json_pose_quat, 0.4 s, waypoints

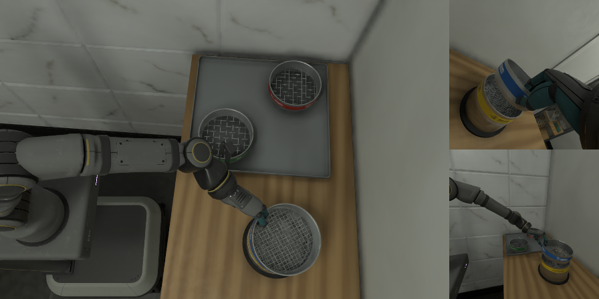R 603 -19 158, 28 -23 -93, 72 -60 36, 0, tips 12 34 104, 17 45 104, 4 45 105. Camera 531 -152 943, 0 35 -94, 100 0 0
{"arm": {"position": [0.603, -0.019, 0.158], "rotation": [0.166, 0.890, 0.417, 0.077], "gripper": 0.000, "thumb": [0.012, 0.034, 0.104], "index": [0.017, 0.045, 0.104], "middle": [0.004, 0.045, 0.105]}}

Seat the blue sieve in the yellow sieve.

{"arm": {"position": [0.604, -0.016, 0.143], "rotation": [0.168, 0.890, 0.418, 0.078], "thumb": [0.014, 0.048, 0.098], "index": [0.017, 0.035, 0.100], "middle": [0.004, 0.039, 0.102]}}
